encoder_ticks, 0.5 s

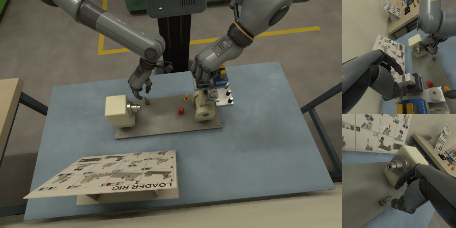R joints 103 64 -108 117 -111 87 -49, 486 -197 105, 4 -3 -100, 55 -84 5, 12, tips 17 26 124, 25 66 125, 6 44 75, -13 40 67. L joints 80 59 -50 102 104 -70 -7, 574 37 318, 1 -4 -100, -35 94 -4, 17, tips 17 -23 124, 26 -69 125, 6 -44 75, -13 -40 66. Torso joints 557. Base. Camera 882 -75 752, -40 -1 -92, 10 99 -5
3225,2779,824,3374,780,3041,1496,12,17,26,124,25,66,125,6,44,75,-13,40,67,2962,2719,1474,3212,3237,1252,1965,17,17,-23,124,26,-69,125,6,-44,75,-13,-40,66,557,0,0,2048

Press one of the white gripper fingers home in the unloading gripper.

3225,2779,824,3374,780,3041,1496,12,17,26,124,26,66,125,6,44,74,-13,40,67,2962,2719,1475,3212,3237,1252,1965,5,17,-31,124,25,-59,125,6,-44,75,-13,-40,66,557,0,0,2048
